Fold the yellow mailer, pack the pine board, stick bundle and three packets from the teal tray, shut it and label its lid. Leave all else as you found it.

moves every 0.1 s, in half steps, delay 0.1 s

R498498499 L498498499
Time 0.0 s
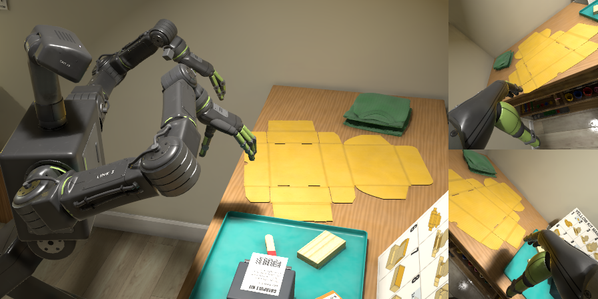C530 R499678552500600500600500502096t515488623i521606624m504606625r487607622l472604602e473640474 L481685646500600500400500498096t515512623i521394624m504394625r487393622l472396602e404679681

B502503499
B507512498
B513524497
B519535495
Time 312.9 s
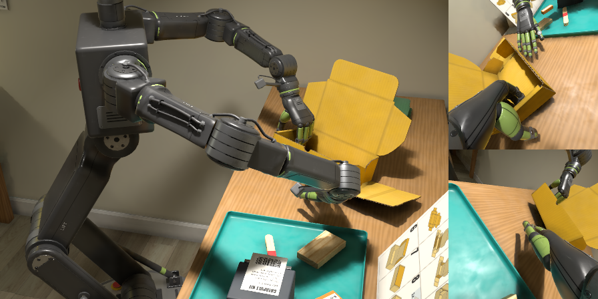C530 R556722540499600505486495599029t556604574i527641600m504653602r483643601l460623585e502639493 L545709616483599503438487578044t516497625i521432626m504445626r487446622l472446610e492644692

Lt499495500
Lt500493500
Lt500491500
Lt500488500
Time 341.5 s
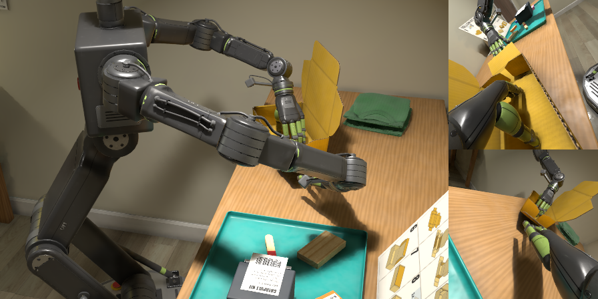C530 R559718558497598518482482597027t555604574i526641601m505653602r482645597l460622587e507641501 L543720638501600498477502597096t515511623i521398625m504395625r488395622l473398603e480656704

R495478530514500502500
R495482527511500502500m499501499 Lt501498500
R495486524509500502500
R496486523509500502500
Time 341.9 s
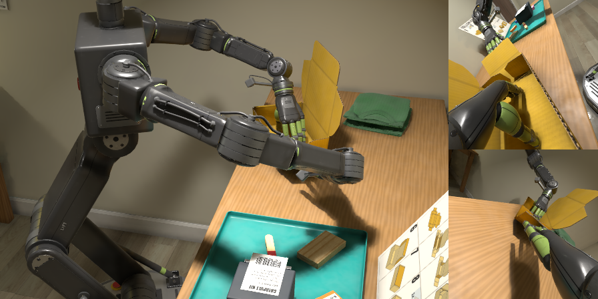C530 R558715564495596526482474595027t555604574i526641601m504652603r482645597l460622587e507642501 L543720638501600498477502597096t515510623i521398625m504395625r488395622l473398603e480656704

R496488520509500502500m500501499 Lt501499501m498500502
R497492513507500501500
R498496506m500502498
hold
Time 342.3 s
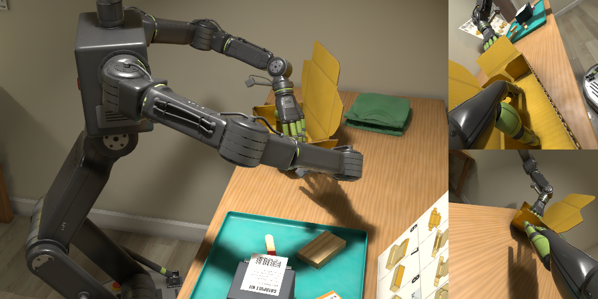C530 R557713567494595530482469593027t555604574i526641601m504652603r482645597l460622587e508643501 L543720638501600498477502597096t516510624i521398625m504396626r488395622l473398603e480656704

Rm500502498
hold
Rm500502498 Lm498500500
R500498500
Rm500502497 Lt500501500
R500500500m500502497
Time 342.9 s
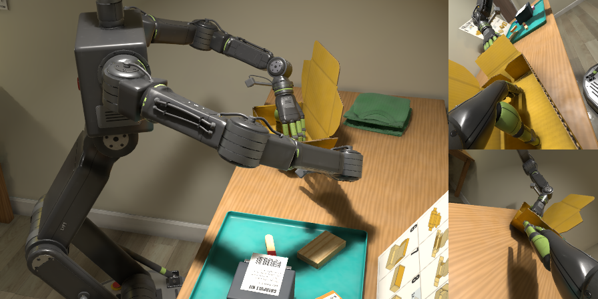C530 R557713567495595531482469593028t555604574i526641601m504654602r482645597l460622587e508643501 L543720638501600498477502597096t516510624i521398625m504396625r488395622l473398603e480656704

hold
Rm500500499
Rm500500501
R500496503 Lt500499500r500501500l499499500
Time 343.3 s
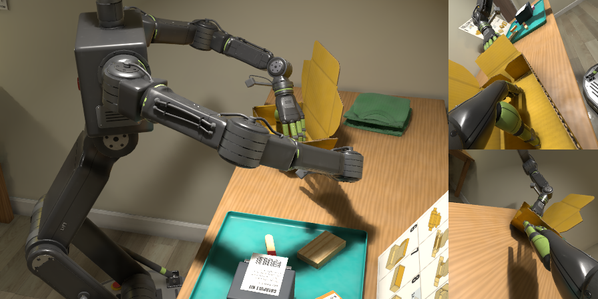C530 R557713567495595531482469593028t555604574i526641601m504654601r482645597l460622587e508643502 L543720638501600498477502597096t515510624i521398625m504396625r488395622l473398603e480656704

R498494506502500501500 L496510505502500501500
R498492509503500500500m500499501 L498508506500500500500i500499500m499501501r500502500
R496490510503500500500m500498502 L498506506497500500500t499499500
R495488512504500501500 L498504506t499498501m500501501l500501501
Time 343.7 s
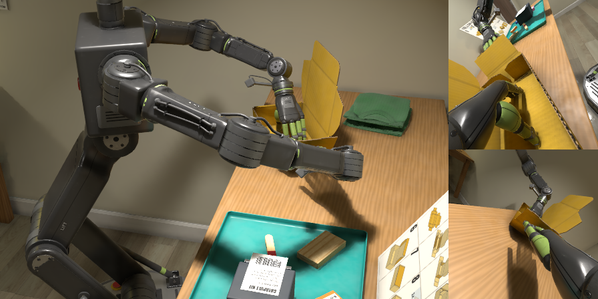C530 R557712568494595532482467593027t555604574i526641601m505652604r482645597l460622587e508643502 L544720639501600497478504597096t516509624i521397625m503396626r488397622l472397603e479657705

R495488515504500501500m499501499 L496504507497500500500t499493502i500502501m501501500r500501500
R496488517504500501500m499502497 L496504507494500498500t499489503i500504501m501503500
R496486520507500501500 L495502506493500499500t499485503i500507502m500504500r500501500
R493486520507500501500m500503495 L496502505493500499500t499487503i500503501r500501500l500501500
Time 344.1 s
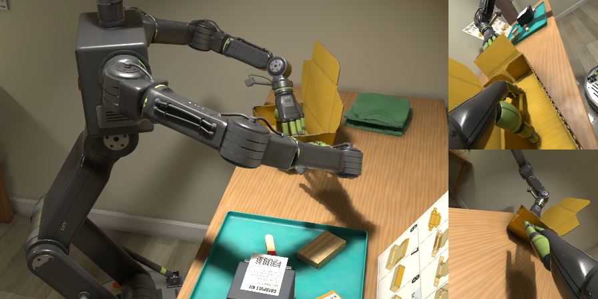C530 R557710572493593536483463591027t555604574i526641601m504651604r482645597l460622587e508643502 L543719640501600495477505597089t516505625i521403627m504398626r488397622l472399604e478657706

R493490520507500501500m500504495 L497504503491500498500t500484502i500503500m500503500
R495492522509500502500m500504495 L497504500491500498500t499490502i500499500m500501500r500502500
R495494524507500501500 L497504500491500498500t499483502i500503501m500502500
R495494524504500501500 L497504497491500498500t499489501i500500501m500501500r500502500
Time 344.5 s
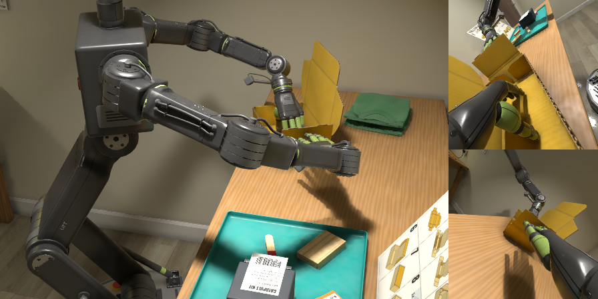C530 R556708578492591541483458589028t555604574i526641601m504654600r482645597l460622587e508645503 L544718641502600491477509597084t517502626i521405627m504401626r488399621l473403606e477658707

R493494523504500501500m500502498 L496504499491500498500t499484501i500504501m500502500l499497499
R495494522504500501500m500502498 L496504499491502498500t499484501r500503500l499499500
R496496520504500501500 L494504500491502498500t500473500i500508501m500505500
R496496517504500501500m500501500 L495506503t500476500r500503500
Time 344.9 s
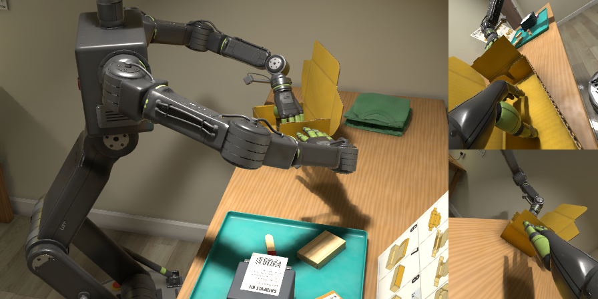C530 R555708582492589544483455588029t555604574i526641601m504655599r482645597l460622587e509646504 L543718641503599488477512597073t516495627i521410628m504403626r488402621l472402606e476659707

R495498515503500500500 L495508503t500477499i500507500m500505500r500502500l500501501
R494498513503500500500m500499502 L495508503t500486498i500504499m500504500r500504500l500502501
R495498512m501500500 L495508503t501487496i500505498m500505499r500504500l500503501
R496498510 L495508503t501487496i500507498m500509499r499505500l500504502
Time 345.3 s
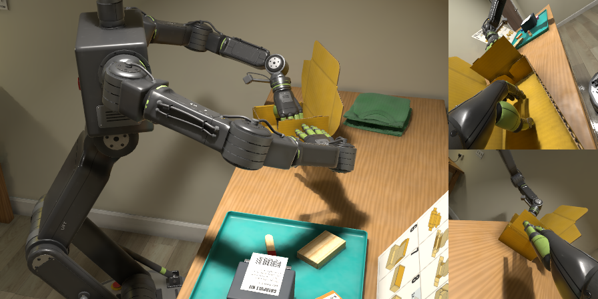C530 R554707585491588546484453587029t555604574i526641601m504655600r482645597l460622587e509646505 L543718643503599487477513597046t516474625i521418628m504410626r488406621l472405607e475659708

Rm501499501 L495506503496500499500t500498498i500503498m500506499r499504500l500504501
R496498502501500498500 L495502506t499512501i500498499m500505500r500507500l500506502
Rm500499500 L495500506t499521501i500495499r500507500l500504501
Rm500500499 L493502508t499519502i500499500m500504501r500509500l500506501
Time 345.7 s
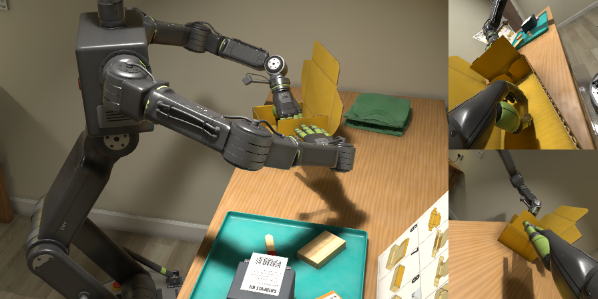C530 R554707585492588547484453587027t555604574i526641601m505652604r482645597l460622587e509647505 L543719643504599486478515596042t516475623i521419626m504417625r487413621l472411609e474660709

Rm500501497 L494504510t499516501m500503500
Rm500502496 L495506512497500500500t499506501i500505500m500505500r500505500l500505500
Rm500503495 L495508512t500500501i500501500m500500499r500504500l500506500
Rm499503494 L494508510t500492499i500504499m500501499
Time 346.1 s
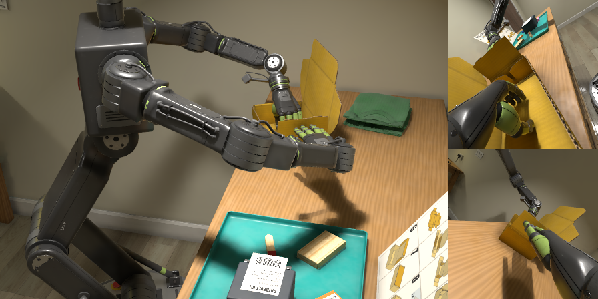C530 R554707585492588547483453586027t555604574i526641600m505651605r482645597l460622586e509647505 L542718645504599485477515596043t516479624i521422626m504420625r487421621l472419609e473660709

Lt500488498i500506499m500503499r500502500
R499498502m499504493l500501499 Lt499506501i500501500m500503501
Rm499503494 Lt499509501m500502501
Rm500505492l500501498 Lt499513502
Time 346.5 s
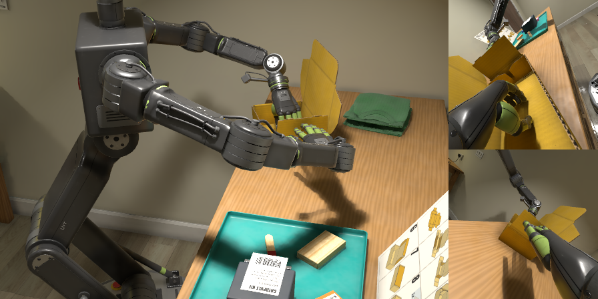C530 R554707586492588546483453587028t555604574i526641600m504654599r482645597l460623586e509647505 L542718646504599485477515596037t515475623i521424625m504423625r487422621l472421609e472660710

Rm500501498l499502497 L497506500500500500500t499513501
L496508502504500501500t499513501
Rm500499503l499502498 L497510503509500502500t499514501
Rm500499503 L496512502513500503500t499513501e517488493
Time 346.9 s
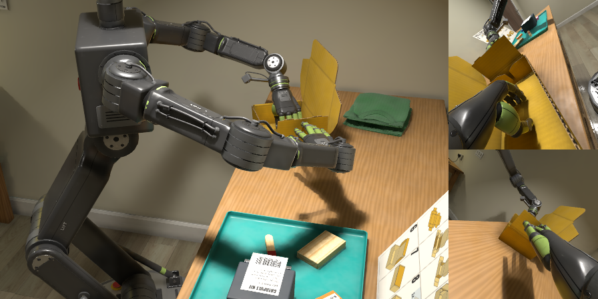C530 R554707585492588547483453587029t555604574i526641600m504656597r482645597l460623585e509647505 L542719645503599490477510597043t515481624i521423625m504423625r487422621l472421609e474659709

Rm501499503l500501498 L496514502515500505500t499512501e518486492
Rm501498503 L496514502513500503500t499511501e515492492
Rl500499501e505494504 L496514502509500502500t499510501
Rm500499502 L495514503504502501500
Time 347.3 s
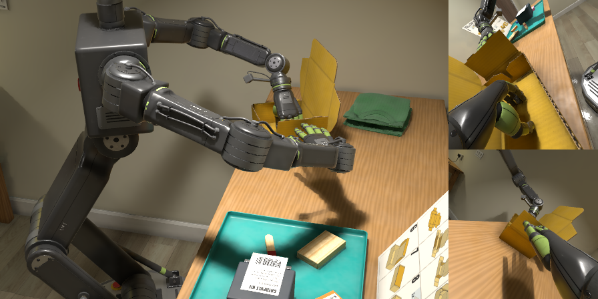C530 R554707585492588547483453587028t555604574i526641600m505654600r482645597l460623584e509646505 L543719645500600499477501597049t515487625i521423625m504423625r487422621l472421609e477656708

Rm500501499
Rm500501500 Lt500502500i500501500
Rm500499501 Lt500493499i500504499m500502499
Rt501500501 L495512506t501486498i500507499m500504499
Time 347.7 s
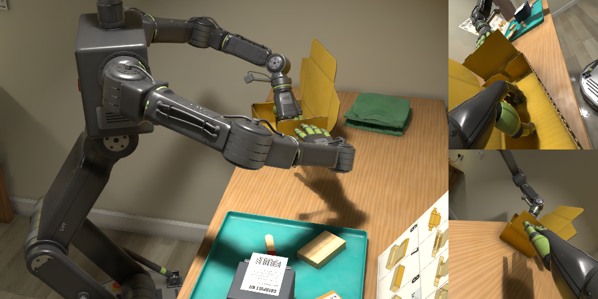C530 R554707585492588547483453587028t555604574i526641600m505654601r482645597l460623585e509646505 L543719645500600500477500597048t515487624i521424625m504424625r487422621l472421609e477655708

Rt514490504i500502498 Lt501482497i500509499m500504499
Rt530461518i497496502m500495503r501497502l501500500 Lt501483498
Rt521427533i496494504m499484507r503493505l504501499 Lt501484498
Rt486402537i496490506m499478507r504492505l507502499
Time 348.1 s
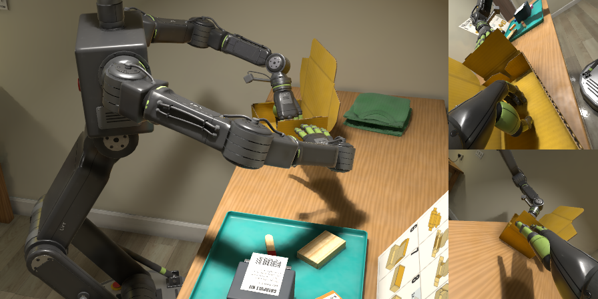C530 R554707586492588547483453587070t583554600i523636604m504641608r484640601l462623585e509646505 L543720645500600499477501597026t516470622i520431624m504427624r487422621l472421609e477656708

Rt441400520i497493504m499486503r504492503l508502498
Rt438432503m500496499l506501499
Rt459465492m500499498r502498500
Rt483484491r501497500
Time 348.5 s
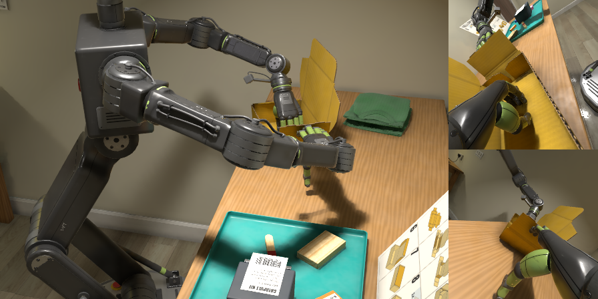C530 R554707585492588547483453587096t522471614i521630607m504632609r487633603l468625584e509646505 L543720645501600498477502597023t516468622i520432624m504427624r487422621l472421609e477656708

Rt493492492r501497501
Rt496496495r500497501 Lt499504501i500497501m500499501
Rt498500499i500498502m500499501r500499502l500500501 Li500499501m500501501r500503500l500504500
R497496503t500502501i500498501r500498502l500499502 L495510503500500500500t500496499i500508499m500507499r500513500l500513500
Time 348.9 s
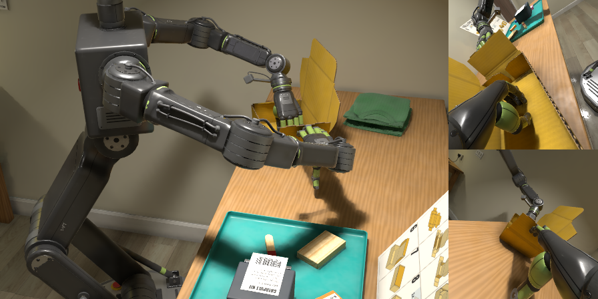C530 R554707585492588547483453587096t515464607i521630607m504630608r488630605l469625584e509646505 L543720645501600498477502597024t516468622i520431624m504427625r487423621l472422609e477656708

R498492506502500501500t500505504i500496502m500498501r500497504l501497504 L495510506497500500500t501484495i500513497m500510498r500513500
R498488509t500510507i500494503m500497501r500497503 L493510508493500499500t502478492i500516496m500511498r500510500l500509500
R495486512504500501500t500517510i500491505m500495502r500496504l501497504 L493508508491500498500t502481493i500514497m500508499r500506500l500505500
R494486513t500515509i500492505 L493504508490500496500i500509498m500507499r500505500l500505500
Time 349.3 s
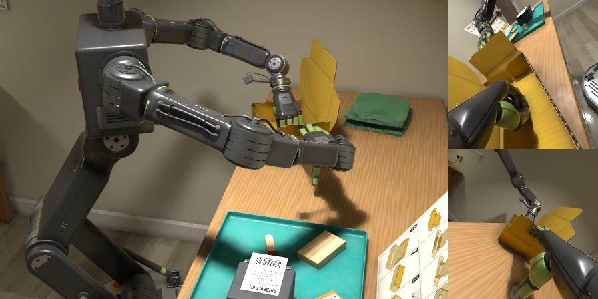C530 R554705587491587548484451586096t515474614i521623611m504626610r488626609l470622588e509646505 L542720646502600493477507597000t517453617i521443622m504439623r487436622l472434609e475658709

R493486515504500501500t501517508i500491504m500495502r500497502l501498502 L493504508487500497500t501492497i500510497m500506499r500505500l500505500
R493484518506500500500t500509504i500495503m500497502r500497502l501498502 L493504508484500497500t501491496i499511496m500505499r500505500l501505500
R491484519506500500500t501511504i500494503m500496502l501498502 L495504509484500497500t501489496i499512497m500504500r500505500l501505500
R492484522507500501500t500503502i500498502m500499502r499498502l501498502 L495504509485500495500t502489495i499512496m500504500r500504500
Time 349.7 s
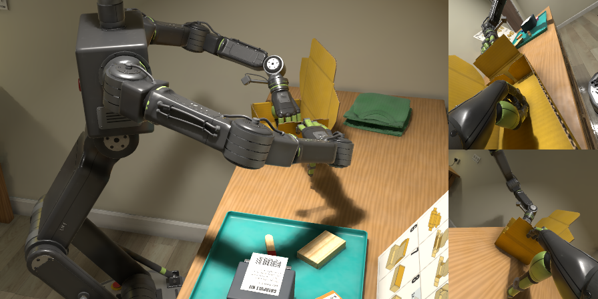C530 R552702591491585552484447583096t516492622i521614616m504620613r488622612l471618591e509646505 L542720647504598481478519595000t516451618i520444624m504446622r487443622l473442610e471661710

R493484523507500501500t500508503i500495502m500497502r500498502l500498502 L498504509487500497500t502488495i500514496m500504500r500504500l500504500
R495486524507500501500t500503501i500498502m500497503r500497502l500497503 L496504507490500496500t502487494i499515494m500504499r500504500l500504500
R496486526506500502500t500511501i500493503m500494503r500496503l500496504 L496504505491500498500i499516494m501504499
R493486526504500501500t500504500i500496503m500496503r500496503l500496504 L496504505t502486494i499516494m501504499r500503500l500503500
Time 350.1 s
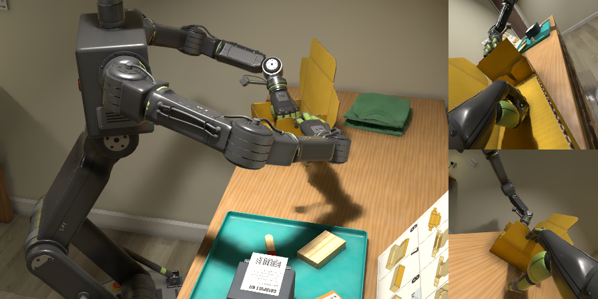C530 R552699597489582556485443581096t516500624i520608619m504616616r488617616l471615595e510647506 L542720647506596473478527594000t516450618i520444625m504448623r487448622l473446610e469664711

R492488525506500500500t500510501i500493504m500494504r500497502l500496504 L497502503498500499500t500509506i501502501m500500503
R492490522t500501500i500497502m500497503r500498502l500496503 Lt499509506i500503501
R491492519504500501500t500509501i500493503m500494503r500497502l500496503 Lt499506504i499504500m499502502
R494492519504500501500t500502500i500496502m500496503r500496503l500497502 L497506500t500501501i499506498m500500501
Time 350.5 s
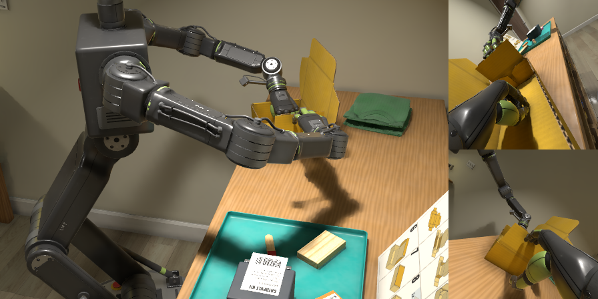C530 R550697601489580559485440579087t516506625i520603622m504611620r488612619l472608600e511647508 L542720647507596473478528593000t515453622i521443627m504449625r487449622l473447610e469664711

R496496517t500513501i500487505m500488505r500492503l500495503 Lt502488495i499514495m500504498
R497496516503498500500t500508502i500491504r500491502l500494504 Lt503477488i498520492m501507496
R497496513t500511501i500486503m500485503r500488501l500493504 Lt503475487i498520491m501508496
R498496509502500501500t499482498i501503499m500495501r500494501 Lt504477487
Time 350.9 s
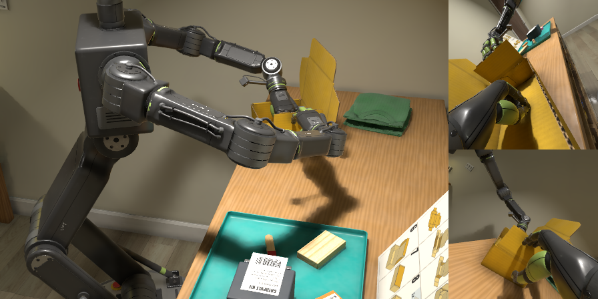C530 R550697605489579560485439577060t515518627i520589627m504596625r488600621l472600605e512648510 L542720647507596473478528594000t515449621i523447626m504450624r487449622l473447610e469664711

Rr500494500
Lt504479488
Rt500493499
Rr500501500
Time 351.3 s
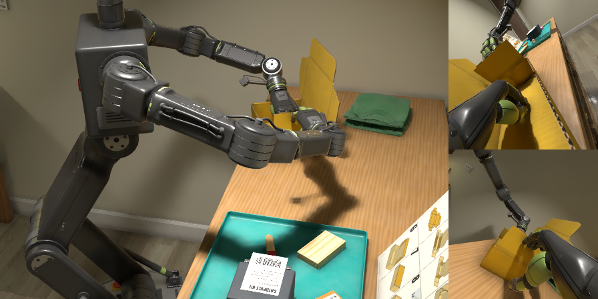C530 R550697605488579561485438577083t514497624i521595626m504597625r488596621l472598606e512648510 L542720647507596473478528594000t515449621i523446626m504450624r487449622l473447610e469664711

R496498505498500499500i500502500
R495496512 L496508502
R496494517496500499500i500502500
R496496520
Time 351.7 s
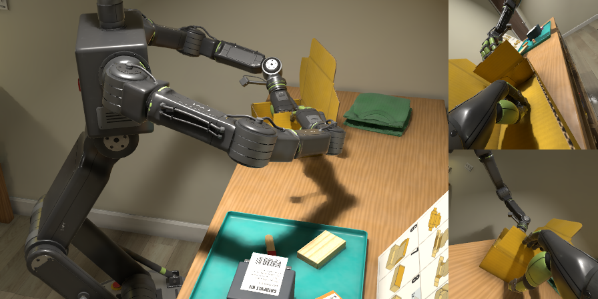C530 R550696607489580559485440579084t515497624i521596626m504597625r488597622l472598606e512648511 L542720647507596473478528594000t515449621i523446626m504450624r487449622l473447610e469664711

R495496522494500498500
R492498522491500498500i499503499 L496510502
R493502526487500497500
R492510530481500497500i500504499
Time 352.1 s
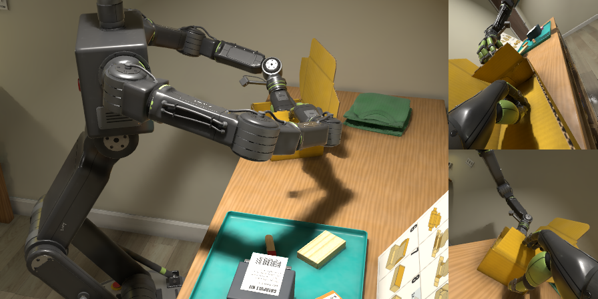C530 R549696611490583554484445582084t515497624i521596626m504597625r488597622l472598606e514645514 L542720647507596473478528594000t515449621i523447626m504450624r487449622l473447610e469664711

R494514529477500496500
R496516523474500493500
R497512513474500493500i500499500
R498510506474502496500i500498500
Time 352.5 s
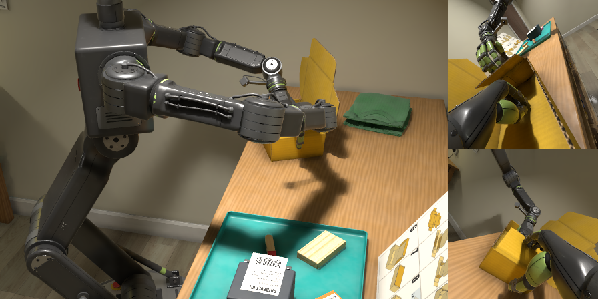C530 R548700616493592538482461590086t515497624i521599625m504598625r488597622l472598606e518637520 L542720647507596473478528593000t515449621i523446626m504450624r487449622l473447610e469664711

R499508504477502496500
R499508504478500495500
R497506503480500496500
R496504502484500497500m500497500
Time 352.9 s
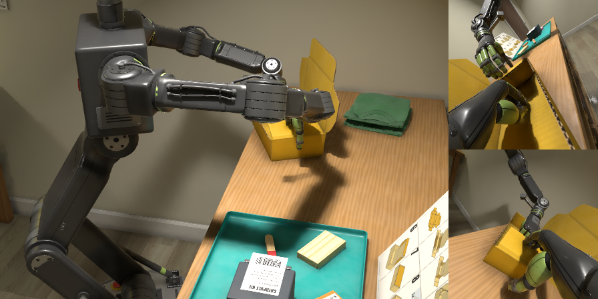C530 R548702616496598521482478596086t515497624i521597625m504599625r488597622l472598606e519629526 L542720647507596473478528593000t515449621i523446626m504450624r487449622l473447610e469664711

R497504500486500498500
R499502502487500497500m500497501
R500502500491500498500m500497501
Rm500497501
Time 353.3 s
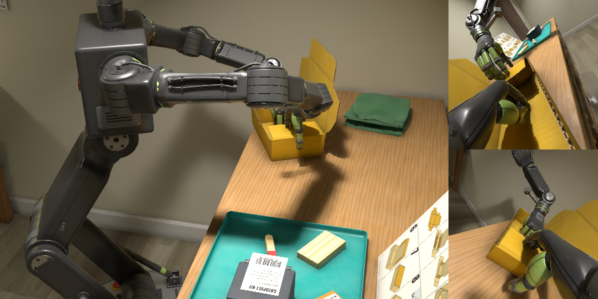C530 R548703616498599514482486597085t515497624i521597625m504597625r488597622l472598606e520625530 L542720647507596473478528593000t515449621i523446626m505450624r487449622l473447610e469664711

hold
hold
hold
R498500499493500499500
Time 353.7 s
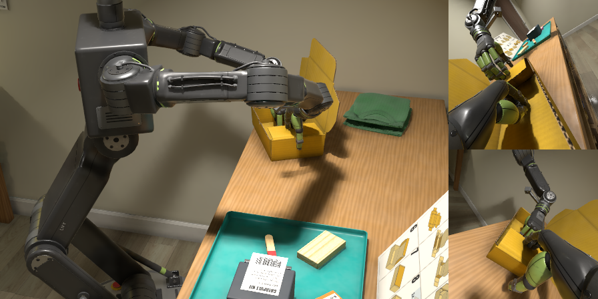C530 R548703616498599514482485597085t515497624i521597625m504597626r488597622l472598606e520625530 L542720647507596473478528593000t515449621i523446626m505450624r487449622l473447610e469664711

R498504499486500498500
R497506500480500496500
R498506499478500495500m500498500
R498506499480500496500
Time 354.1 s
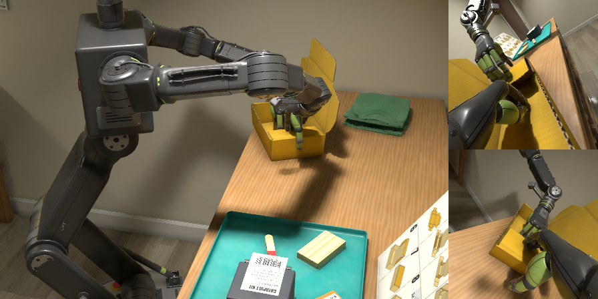C530 R548704615501600500482500598085t515497624i521597625m504598625r488597622l472598606e520619536 L542720647507596473478528593000t515449621i523446626m505450624r487449622l473447610e469664711

R500508497481500497500
hold
hold
Rm500496500
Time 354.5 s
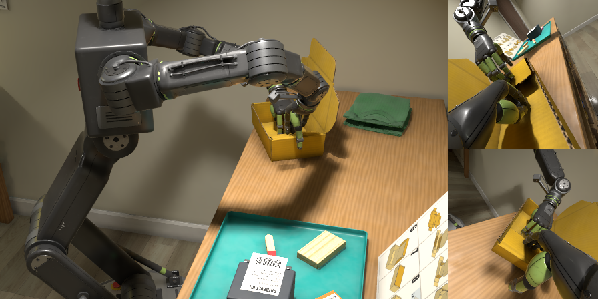C530 R548704615501600494481506598086t515497624i521597625m504598625r488597622l472598606e520617541 L542720647507596473478528593000t515449621i523446626m505450624r487449622l473447610e469664711

hold
Rm500495500
R500504497496500499500e502502507
R500506497491500498500e502502513
R500508497486500498500e500498521
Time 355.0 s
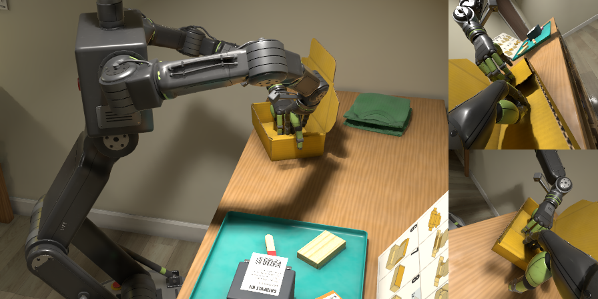C530 R548705615502600491481509598085t515497624i521597625m504598625r488597622l472598606e520617542 L542720647507596473478528593000t515449621i523446626m505449624r487449622l473447610e469664710

R498508496484500497500m500494501e499496526
R498506496484500497500e499496523
R498506496489500498500e500500518
R498502499493500499500e501502511
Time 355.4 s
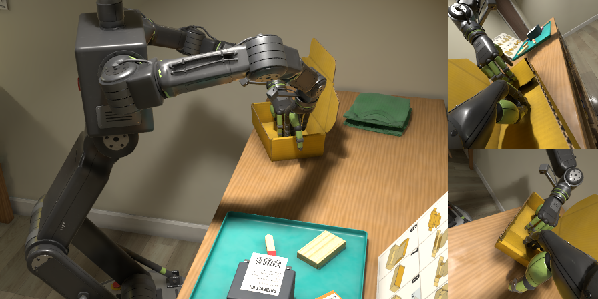C530 R548707614504598481482520596085t515497624i521597625m504596626r488597622l472598606e520616546 L542720647507596473478528593000t515449621i523447626m505449624r487449622l473447610e469664711

Re500502506
Rm500496500
hold
R500500497
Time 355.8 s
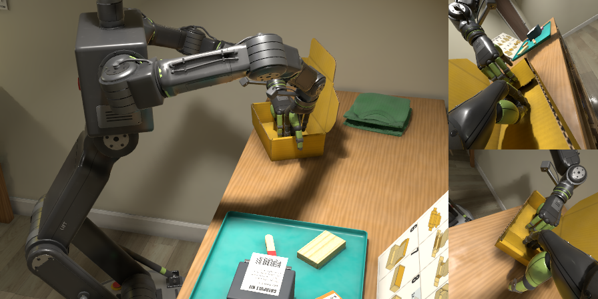C530 R548707614504598480482521596084t515497624i521597625m504596625r488597622l472598606e520616547 L542720647507596473478528593000t515449621i523447626m505449624r487449622l473447610e469664710

R501504496498500499500m500497500
R505508494496500499500e502512504
R508510494496500499500e503518503
R508508494496500499500e503516503
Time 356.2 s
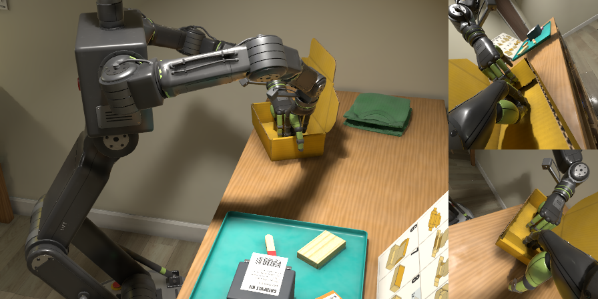C530 R549708614504597478481522596084t515497624i521597625m504595625r488597622l472598606e520618547 L542720647507596473478528593000t515449621i523447626m505449624r487449622l473447610e469664711

Re502508501
Rm499498500
hold
Rm499499500
R500502497
R504504495m499499501
